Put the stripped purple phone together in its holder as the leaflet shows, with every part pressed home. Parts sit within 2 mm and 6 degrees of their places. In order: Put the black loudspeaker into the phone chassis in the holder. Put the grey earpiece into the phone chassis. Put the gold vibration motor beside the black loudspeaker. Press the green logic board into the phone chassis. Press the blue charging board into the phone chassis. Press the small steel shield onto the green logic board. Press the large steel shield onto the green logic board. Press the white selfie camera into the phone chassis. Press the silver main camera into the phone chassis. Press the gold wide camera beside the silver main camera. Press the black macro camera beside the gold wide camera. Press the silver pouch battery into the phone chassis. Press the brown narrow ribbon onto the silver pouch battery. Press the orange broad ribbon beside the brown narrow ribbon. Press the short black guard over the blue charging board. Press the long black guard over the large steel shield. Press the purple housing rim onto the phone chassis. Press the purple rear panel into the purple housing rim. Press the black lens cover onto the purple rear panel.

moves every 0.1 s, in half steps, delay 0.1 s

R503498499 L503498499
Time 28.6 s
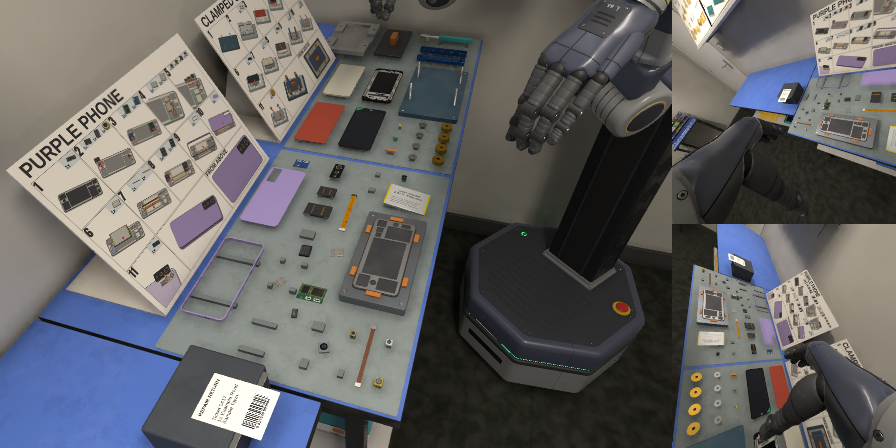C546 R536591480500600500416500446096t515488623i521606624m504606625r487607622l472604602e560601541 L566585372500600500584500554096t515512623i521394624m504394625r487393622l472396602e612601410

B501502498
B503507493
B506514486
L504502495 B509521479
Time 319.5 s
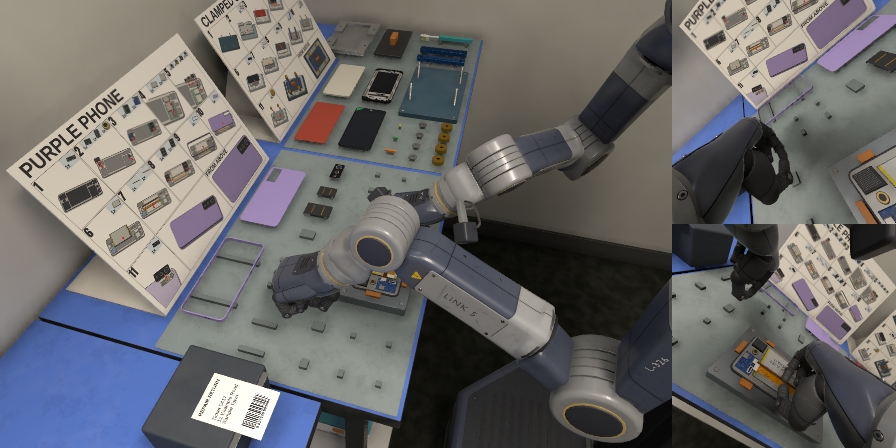C546 R524655381493600502404493526000t518536606i519554608m507544568r490541561l479540555e608633423 L489653354500600500595500469000t518460606i519449607m507456564r490457557l478459552e575635312

hold
hold
hold
R500500500500502500500
hold
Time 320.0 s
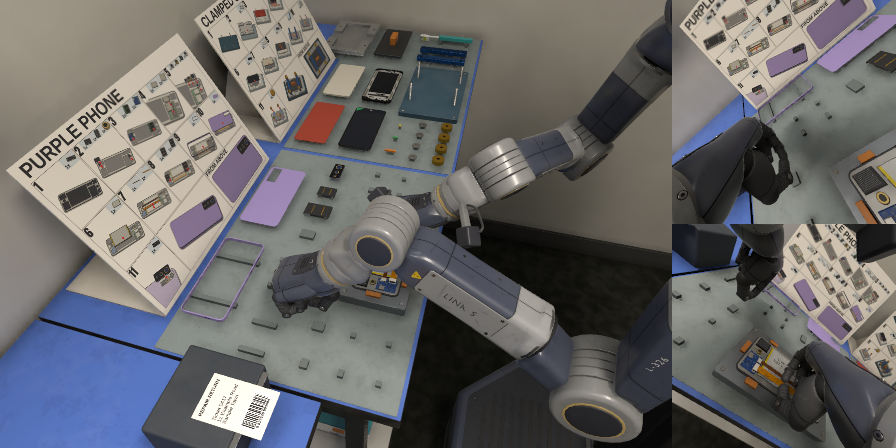C546 R525656380494600502404493526000t518536606i519554608m507544568r490541561l479540555e608633423 L489653354500600500595500469000t518460606i519449607m507456564r490457557l478459552e575635312

R503500499
R504502500500502500500
hold
R502502501500502500500
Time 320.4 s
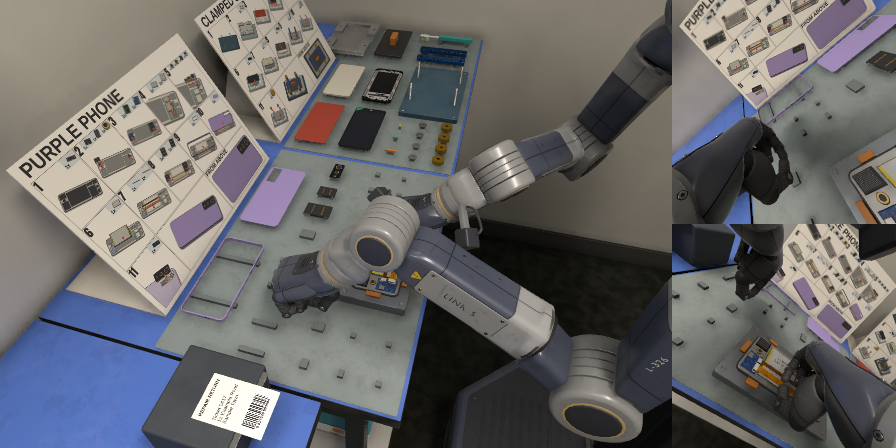C546 R525656380494600502404493528000t518536606i519554608m507544568r490541561l479540555e607633423 L489653354500600500595500469000t518460606i519449607m507456564r490457557l478459552e575635312

hold
hold
hold
hold
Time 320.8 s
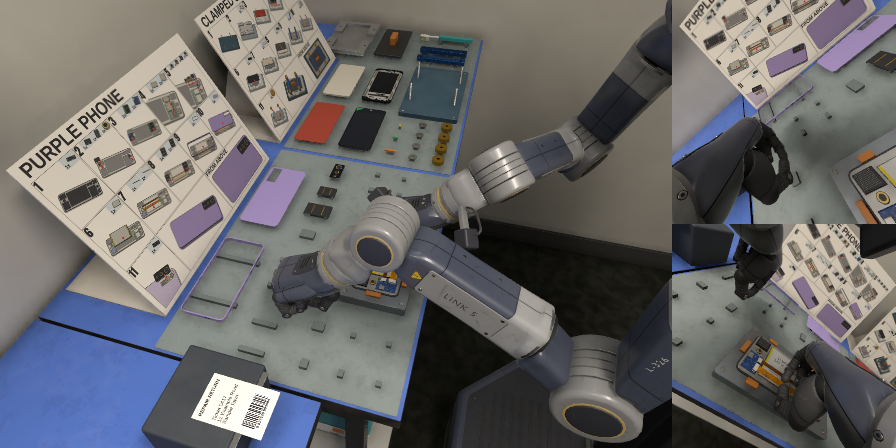C546 R525656380494600502404493528000t518536606i519554608m507544568r490541561l479540555e607633423 L489653354500600500595500469000t518460606i519449607m507456564r490457557l478459552e575635312

hold
R503500499
hold
hold
hold
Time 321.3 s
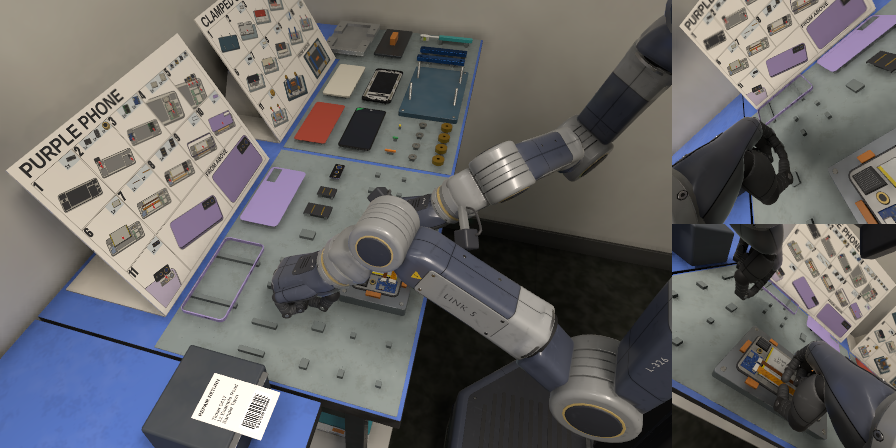C546 R525656380494600502404493529000t518536606i519554608m507544568r490541561l479540555e607633423 L489653354500600500595500469000t518460606i519449607m507456564r490457557l478459552e575635312

R502502501
hold
R502504501
hold
hold
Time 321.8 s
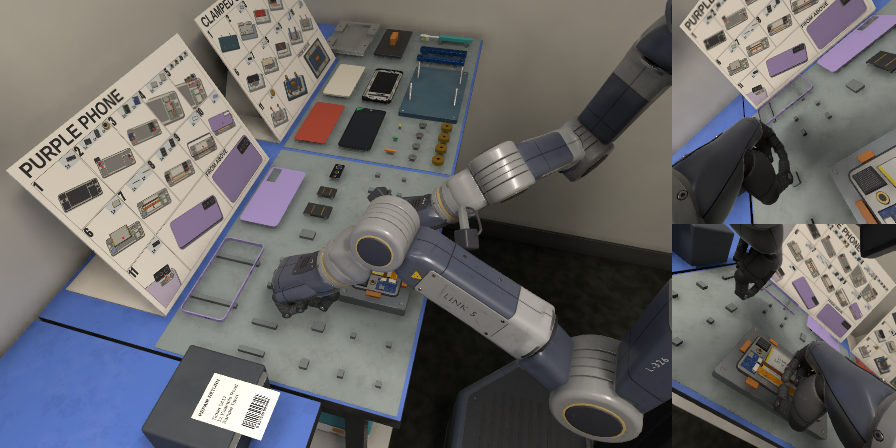C546 R525657380494600502404493528000t518536606i519554607m507544568r490541561l479540555e608633423 L489653354500600500595500469000t518460606i519449607m507456564r490457557l478459552e575635312

hold
hold
R502506501
R502504501
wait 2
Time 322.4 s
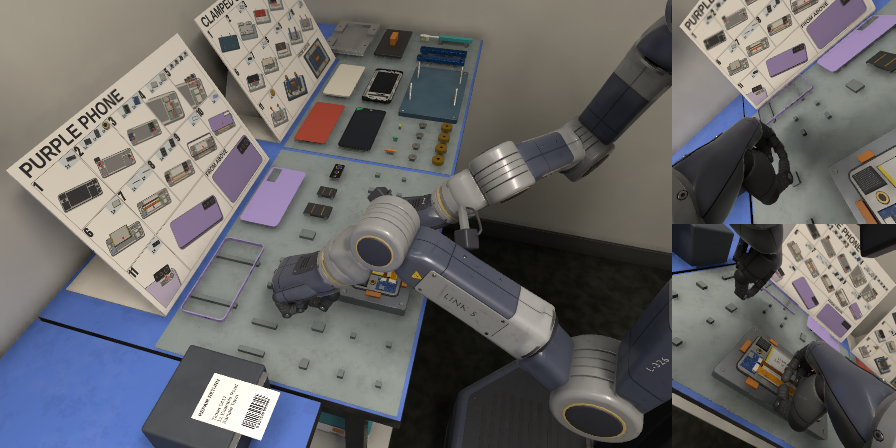C546 R525657380493600502404493528000t518536606i519554607m507544568r490541561l479540555e608633423 L489653354500600500595500469000t518460606i519449607m507456564r490457557l478459552e575635312

R502502501
hold
R503500499t500501500i500499500
Rt500499500i500501500
Rt500497500i500502500
Rt500496501i500504500
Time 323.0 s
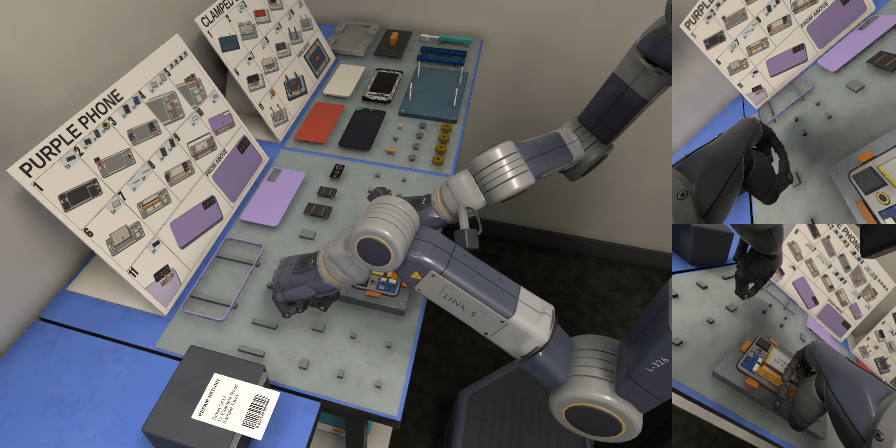C546 R525657380494600502404493529000t518536606i519554607m507544568r490541561l479540555e608633423 L489653354500600500595500469000t518460606i519449607m507456564r490457557l478459552e575635312

Rt500497500
Rt500498500
Ri499501500
Rt500501500
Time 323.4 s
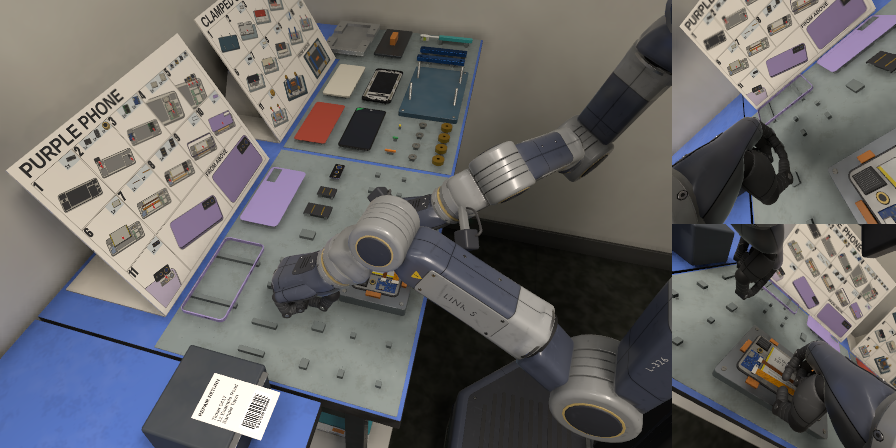C546 R525657380494600502404494528003t517532606i519557607m507544568r490541561l479540555e608633423 L489653354500600500595500469000t518460606i519449607m507456564r490457557l478459552e575635312

hold
hold
R502496501t500501500
R502494501
R502492501i499502500m500500501r500500501l500500501
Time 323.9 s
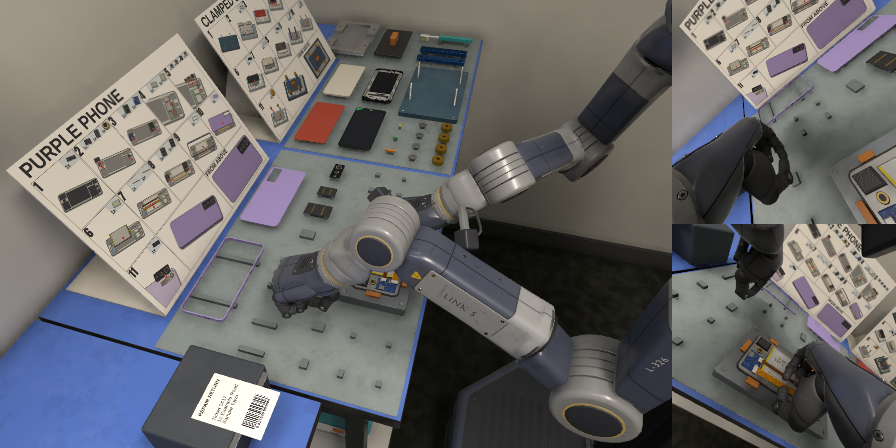C546 R525656380494600502404494529002t517534606i519557607m507544568r490541561l479540555e607633423 L489653354500600500595500469000t518460606i519449607m507456564r490457557l478459552e575635312

Rm500500502r500500502l500500502
R503496499l500499503
Rm500500502r500500502l500499503
Ri500501500m500500502r500500502
